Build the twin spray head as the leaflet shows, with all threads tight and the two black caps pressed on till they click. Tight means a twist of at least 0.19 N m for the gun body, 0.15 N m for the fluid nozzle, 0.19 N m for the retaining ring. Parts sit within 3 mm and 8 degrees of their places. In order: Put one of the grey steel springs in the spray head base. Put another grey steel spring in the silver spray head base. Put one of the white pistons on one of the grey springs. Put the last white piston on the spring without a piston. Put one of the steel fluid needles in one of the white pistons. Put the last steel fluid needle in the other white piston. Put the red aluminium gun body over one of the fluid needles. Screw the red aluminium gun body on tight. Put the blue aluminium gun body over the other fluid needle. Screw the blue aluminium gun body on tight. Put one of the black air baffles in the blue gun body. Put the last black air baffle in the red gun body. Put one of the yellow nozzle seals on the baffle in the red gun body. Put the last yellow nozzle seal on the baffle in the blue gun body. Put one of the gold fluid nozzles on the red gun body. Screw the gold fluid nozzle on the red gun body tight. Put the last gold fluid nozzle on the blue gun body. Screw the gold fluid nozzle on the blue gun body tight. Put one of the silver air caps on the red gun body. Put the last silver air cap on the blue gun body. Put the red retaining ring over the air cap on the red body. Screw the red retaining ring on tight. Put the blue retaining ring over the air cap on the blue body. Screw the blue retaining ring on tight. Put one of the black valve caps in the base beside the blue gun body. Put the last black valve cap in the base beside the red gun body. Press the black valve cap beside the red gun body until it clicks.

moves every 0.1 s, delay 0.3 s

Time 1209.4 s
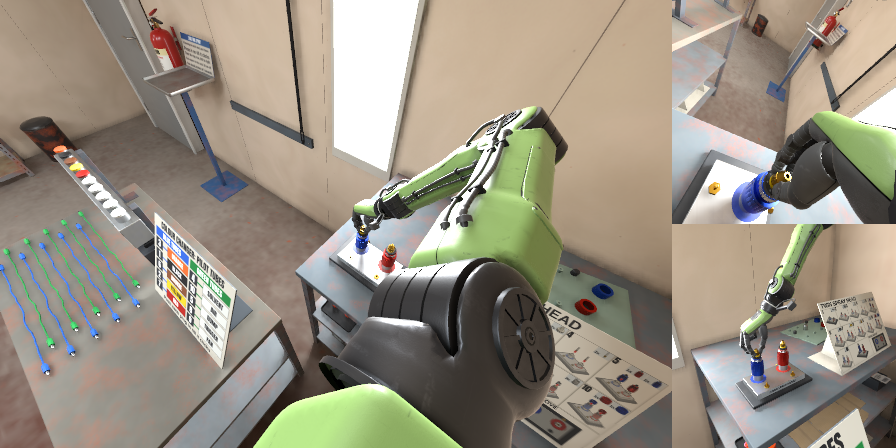C550 R523666383501600499441501581008t512534624i524555624m506560625r490543556e572559337 E448550

R503501503499516499500t501511497i499498500m500493498
R502502502500516496500t500512496i499497499
R501502502500516499500
R501502503500515503500t500509498i498497499
R503502504499515507500t500508498i498498499m502494498
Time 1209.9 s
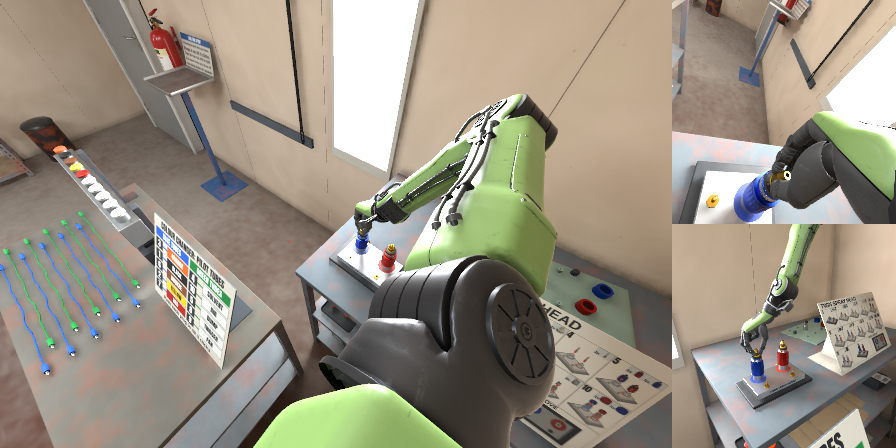C550 R523666383499600498465502594007t517536624i524556625m505560625r489543556e568556340 E448550

R504503504499514507500t501512497i498496499m501491497r500500501
R504502504499509505500t500511496m501492497
R504502503t498511497i498497499
Rt498507498i498499499m501493498
Rt497505499i499501500m501493498r500500499
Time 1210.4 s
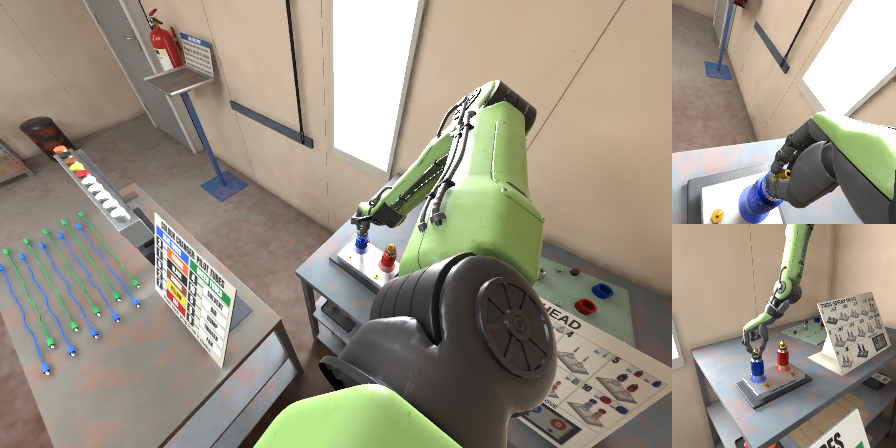C550 R523666383491600498490501599005t518538624i525555625m505562626r489543556e561553344 E448550

Rt497504499m501494498
Rt497503499i499501500m501495498r501500500
Rt497502499i499502500m501496499r501499502
Rr500499503
Rt497499500i500503501m500501500r500499504
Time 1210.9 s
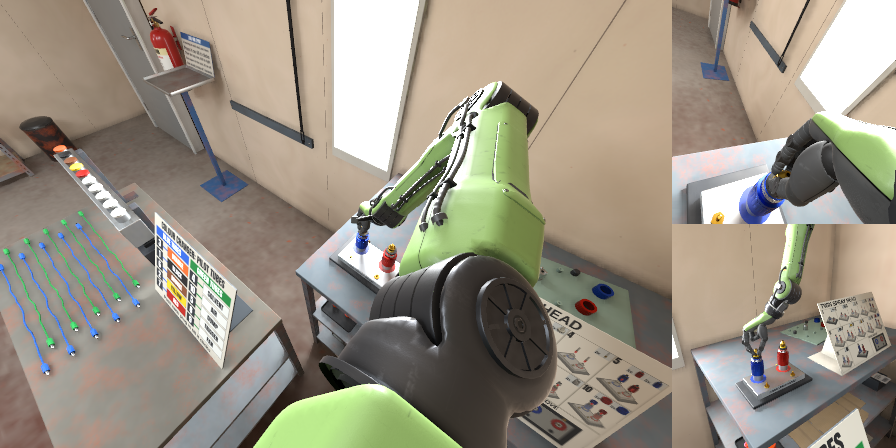C550 R523666383490599498491501600006t518537624i524556625m506561625r489543556e562553344 E448550

Rt498492500i500509501m500507500r500498506
Rt499488500i500512500m500511500r500498507
Ri500510500r500499505
Rr500500503
Ri500502500
